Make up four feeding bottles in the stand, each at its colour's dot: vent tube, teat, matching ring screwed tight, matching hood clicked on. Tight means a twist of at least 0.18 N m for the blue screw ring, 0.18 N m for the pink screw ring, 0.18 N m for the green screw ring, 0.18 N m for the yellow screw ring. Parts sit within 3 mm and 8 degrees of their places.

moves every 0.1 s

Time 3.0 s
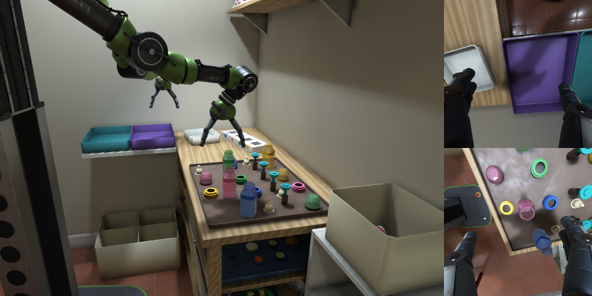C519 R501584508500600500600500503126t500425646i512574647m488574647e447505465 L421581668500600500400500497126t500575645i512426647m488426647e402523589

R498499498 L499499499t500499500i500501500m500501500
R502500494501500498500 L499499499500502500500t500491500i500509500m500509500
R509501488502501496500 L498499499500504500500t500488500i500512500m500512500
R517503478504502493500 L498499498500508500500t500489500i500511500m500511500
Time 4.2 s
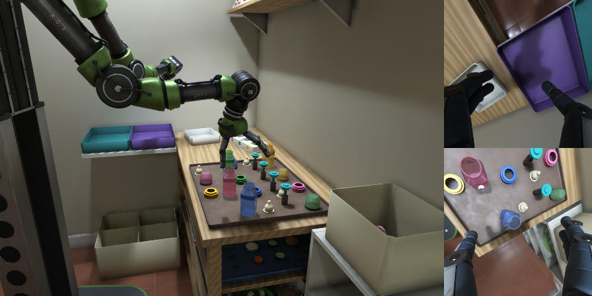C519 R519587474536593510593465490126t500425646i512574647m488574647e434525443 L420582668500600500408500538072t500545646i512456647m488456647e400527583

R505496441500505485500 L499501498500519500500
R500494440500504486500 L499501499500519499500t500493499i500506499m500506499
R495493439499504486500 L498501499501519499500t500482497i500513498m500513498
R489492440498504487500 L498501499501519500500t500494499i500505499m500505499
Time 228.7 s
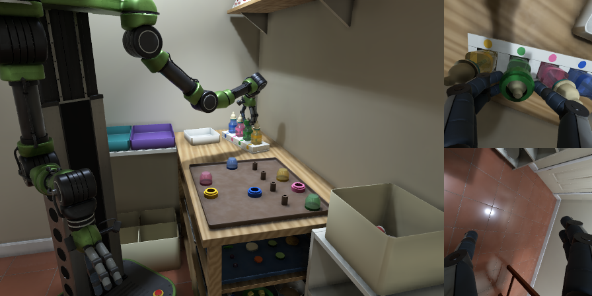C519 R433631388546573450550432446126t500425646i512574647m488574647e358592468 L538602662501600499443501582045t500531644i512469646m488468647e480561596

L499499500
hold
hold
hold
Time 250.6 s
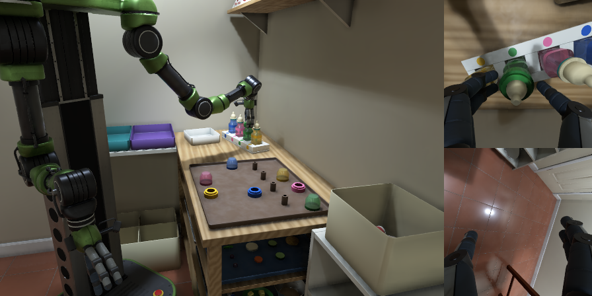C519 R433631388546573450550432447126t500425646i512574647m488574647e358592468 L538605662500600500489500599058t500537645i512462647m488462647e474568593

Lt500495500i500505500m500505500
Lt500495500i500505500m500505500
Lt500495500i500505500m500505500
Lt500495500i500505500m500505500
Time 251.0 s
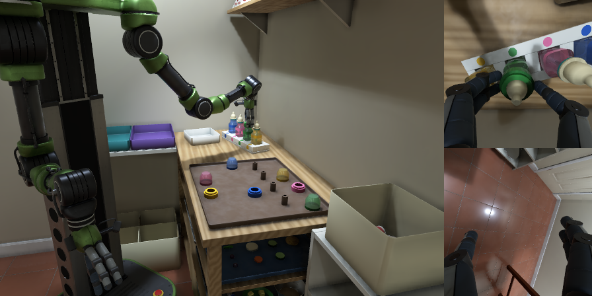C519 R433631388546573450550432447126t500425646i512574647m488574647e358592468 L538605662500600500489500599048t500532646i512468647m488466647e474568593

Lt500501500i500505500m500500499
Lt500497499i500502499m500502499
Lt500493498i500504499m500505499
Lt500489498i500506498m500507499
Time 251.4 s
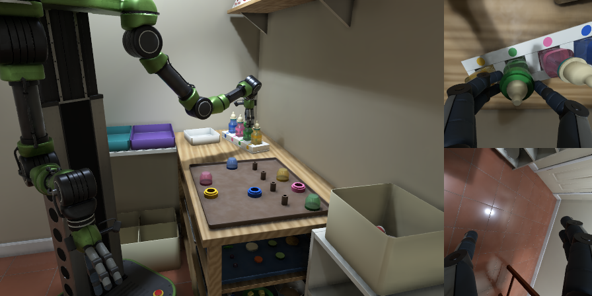C519 R433631388546573450550432447126t500425646i512574647m488574647e358592468 L538605662500600500489500599047t500532645i512469647m488467646e474568593

hold
Lm500507499
Li500507499
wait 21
Lt500494499i500505499m500505499
Lt500498500i500501500m500502500
Lt500501500i500499500m500499500
Lt500502500i500498500m500498500
Lt500503500i500496500m500496500
Lt500505500i500495500m500495500
Lt500506500i500495500
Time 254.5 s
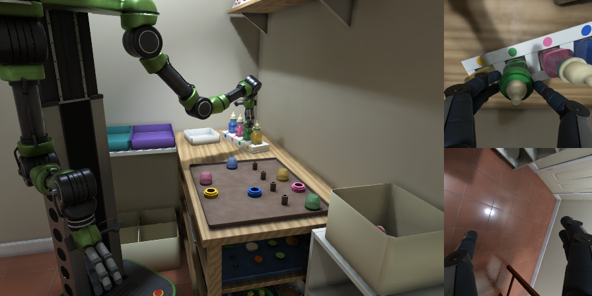C519 R433631388546573450550432447126t500425646i512574647m488574647e358592468 L538605662500600500489500599053t500534645i512465647m488463646e474568593

Li500497500m500499500
hold
hold
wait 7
L499499500500497500500
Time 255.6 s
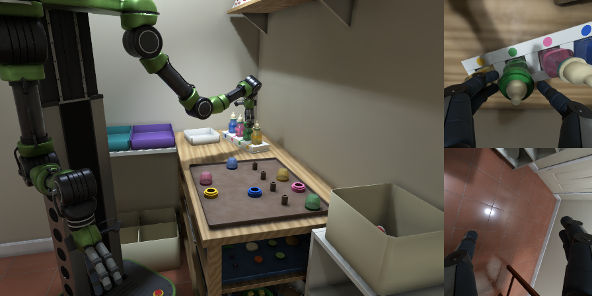C519 R433631388546573450550432447126t500425646i512574647m488574647e358592468 L538605662500600500489500599060t500539645i512462647m488462646e474568593

L499499500500486500500
L499499499500474500500
L499499499500465500500
L499498500500461500500
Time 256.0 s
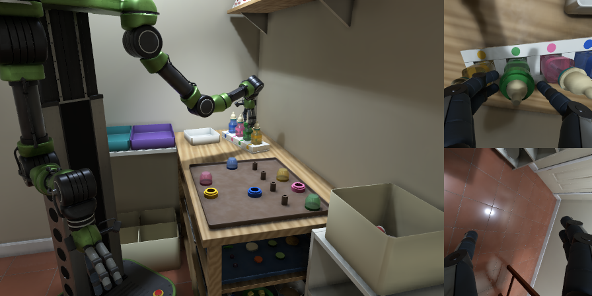C519 R433631388546573450550432447126t500425646i512574647m488574647e358592468 L538605662500600500471500596060t500539645i512462647m488462646e477565594

L498498500500460500500
L498498501500463500500
L498498500500474500500
hold
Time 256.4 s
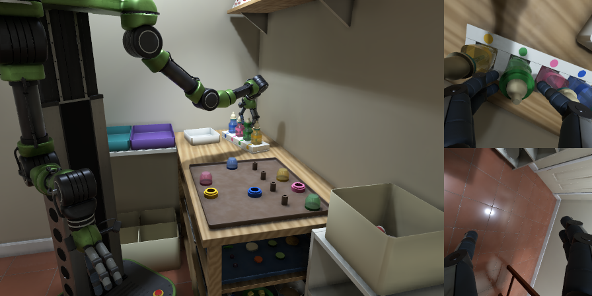C519 R433631388546573450550432447126t500425646i512574647m488574647e358592468 L538605662500600500433501574060t500539645i512462647m488462646e482559598

hold
hold
L499499500
hold
L499499500500500500500
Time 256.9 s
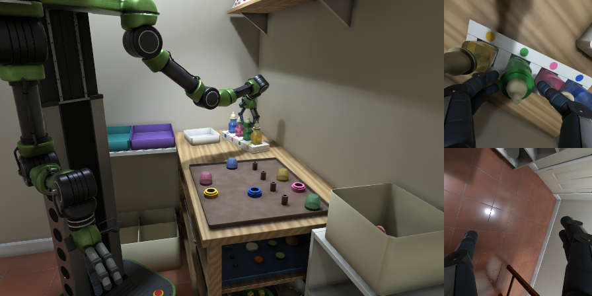C519 R433631388546573450550432447126t500425646i512574647m488574647e358592468 L538605663500600500428500569060t500539645i512462647m488462646e482558599

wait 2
Lt500495500i500505500m500505500
hold
Lt500495500i500505500m500505500
Lt500495500i500505500m500505500
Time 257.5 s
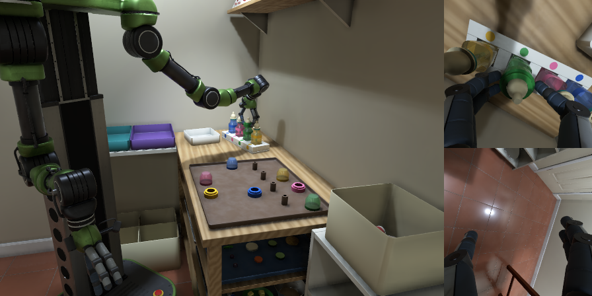C519 R433631388546573450550432447126t500425646i512574647m488574647e358592468 L538605662500600500427500569051t500534645i512466647m488466647e482558599

Lt500495500i500505500m500505500
Lt500495500i500501500m500505500
Lt500499500i500501500m500501500
Lt500496499i500504499m500503499
Lt500492498i500507499m500506499
Lt500491498i500508499m500507499
hold
Lt500491498m500507499
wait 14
L498499500500501500500
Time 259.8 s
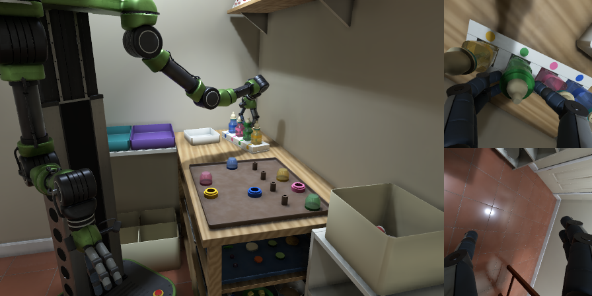C519 R433631388546573450550432447126t500425646i512574647m488574647e358592468 L538605662500600500427500569046t500531645i512468647m488469647e482558599

L498499500500507500500
L498499500500513500500
L498499499500518500500
L499499499501520500500
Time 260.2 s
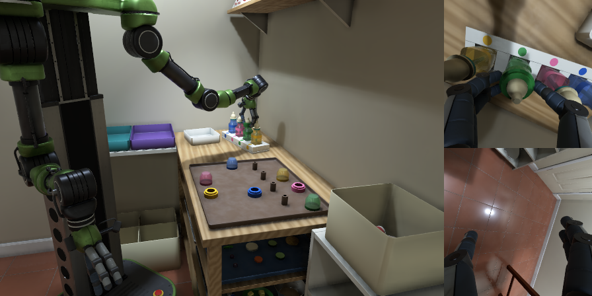C519 R433631388546573450550432447126t500425646i512574647m488574647e358592468 L538605662500600499436501577046t500531645i512468647m488469647e481560597

L499499500501520500500
L499499500501520500500
L498499500500520500500
L498499500500520500500
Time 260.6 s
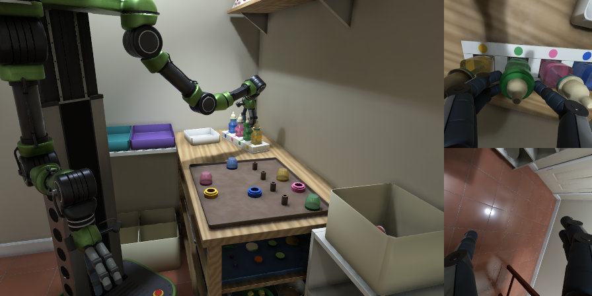C519 R433631388546573450550432447126t500425646i512574647m488574647e358592468 L538605662500600500458500591046t500531645i512467647m488469647e478564595

L498499500500520500500
L498499500500520500500
L499499499500520500500
L499499499501520499500
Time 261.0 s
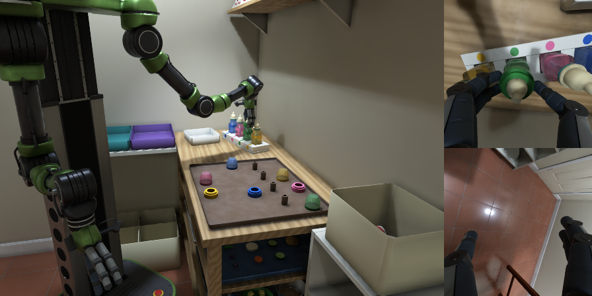C519 R433631388546573450550432447126t500425646i512574647m488574647e358592468 L538605662499600499480501598046t500531645i512467647m488469647e475567594

L499499499501520499500
L498499500500520499500
L498499500500520500500
L498499500500520500500
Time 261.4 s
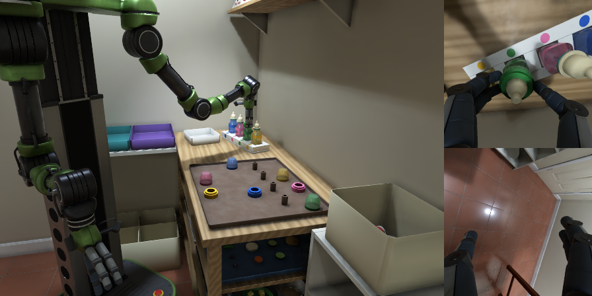C519 R433631388546573450550432447126t500425646i512574647m488574647e358592468 L538605662500600500503500600046t500531645i512467647m488469647e472569593

L499499500500520500500
L499499500500519500500
hold
L498499499500507499500
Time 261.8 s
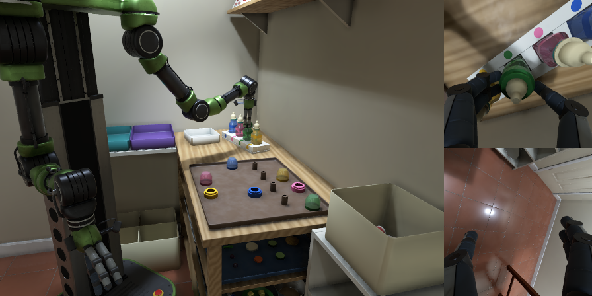C519 R433631388546573450550432447126t500425646i512574647m488574647e358592468 L538605662499600500521501598046t500531645i512467647m488469647e470571592

hold
hold
L499499500500500500500
hold
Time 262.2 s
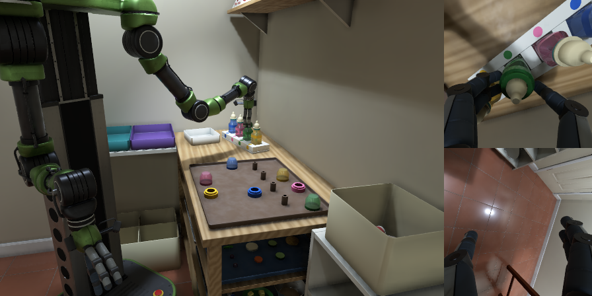C519 R433631388546573450550432447126t500425646i512574647m488574647e358592468 L538605662500600500523500597046t500531645i512467647m488469647e470572592

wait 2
Lt500496499i500504499m500503499
Lt500501500i500499500m500499500
Lt500502500i500498500m500498500
Lt500503500i500497500m500497500
Lt500504500i500496500m500496500
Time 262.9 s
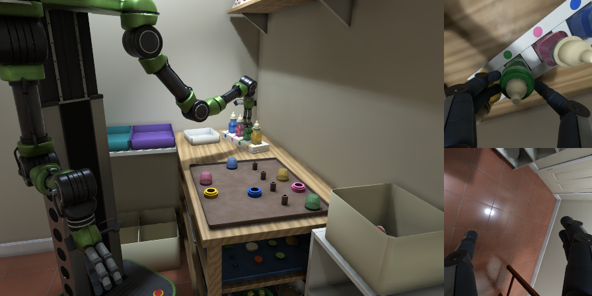C519 R433631388546573450550432447126t500425646i512574647m488574647e358592468 L538605662500600500523500597051t500534645i512465647m488466647e470571592

Lt500506500i500495500m500495500
Li500497500
hold
hold
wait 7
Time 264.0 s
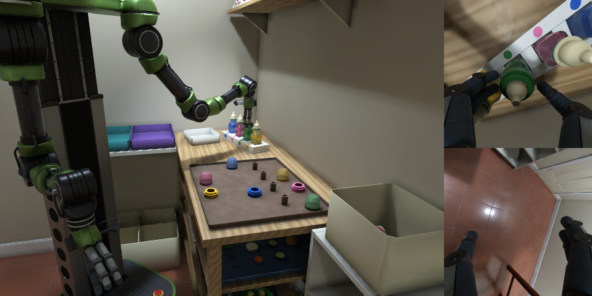C519 R433631388546573450550432447126t500425646i512574647m488574647e358592468 L538605662500600500523500597060t500539645i512462647m488462647e470571592

L498499500500497500500
L498499500500486500500
L499499499500474500500
L499498500500465500500
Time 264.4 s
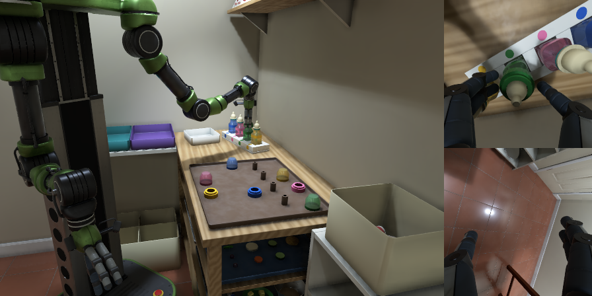C519 R433631388546573450550432447126t500425646i512574647m488574647e358592468 L538605662500600499511501599060t500539645i512462647m488462647e471570592

L499499500500461500500
L498498501500460500500
L499498500500460500500
L499498500500460500500
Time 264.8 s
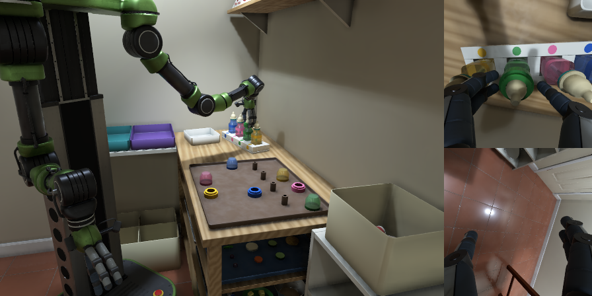C519 R433631388546573450550432447126t500425646i512574647m488574647e358592468 L538605662501600499460501592060t500539645i512462647m488462647e476565595

L499499500500460501500
L498499500501463501500
L498498500501474501500
L498498500500486500500
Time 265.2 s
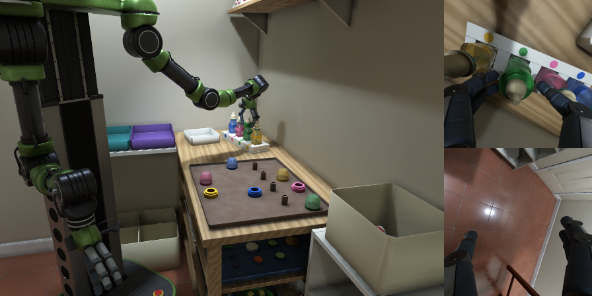C519 R433631388546573450550432447126t500425646i512574647m488574647e358592468 L538605662500600500429500570060t500539645i512462647m488462647e482559598

hold
hold
L498499499500500500500
hold
L499499499
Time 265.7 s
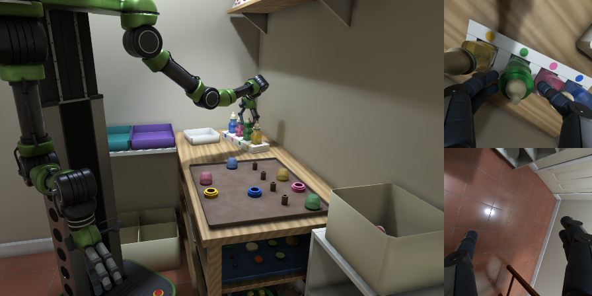C519 R433631388546573450550432447126t500425646i512574647m488574647e358592468 L538605662500600500427501569060t500539645i512462647m488462647e482558598

hold
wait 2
Lt500495501i500505500m500505500
hold
Lt500495500i500505500m500505500
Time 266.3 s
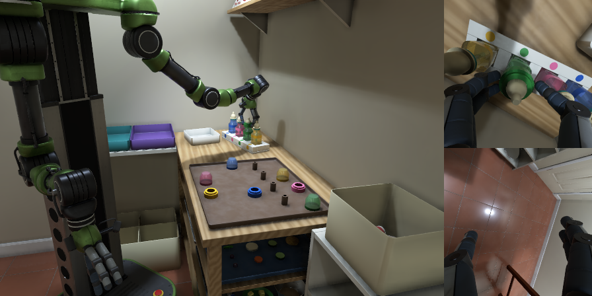C519 R433631388546573450550432447126t500425646i512574647m488574647e358592468 L538605662500600500427500569054t500536646i512465647m488465647e482558598

Lt500495500i500505500m500505500
Lt500495500i500506500m500505500
Lt500495500m500505500
Lt500498499i500502499m500501499
Lt500494498i500504498m500504499
Lt500491497i500507498m500506498
Lt500491498
